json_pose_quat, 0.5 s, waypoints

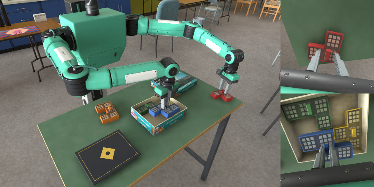R 623 42 95, 0 0 -100, 3 100 0, 11. L 701 455 52, 0 0 -100, -94 34 0, 35. Base. Camera 1099 -500 681, -63 51 -59, 63 78 0
{"right": {"position": [0.623, 0.042, 0.095], "rotation": [0.002, -0.013, -1.000, 0.001], "gripper": 0.011}, "left": {"position": [0.701, 0.455, 0.052], "rotation": [0.002, 0.576, -0.817, -0.001], "gripper": 0.035}, "base": [0.000, 0.000, 0.000]}

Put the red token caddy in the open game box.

{"right": {"position": [0.631, 0.041, 0.074], "gripper": 0.000}, "left": {"position": [0.700, 0.455, 0.039], "rotation": [0.003, 0.574, -0.819, -0.001], "gripper": 0.000}}
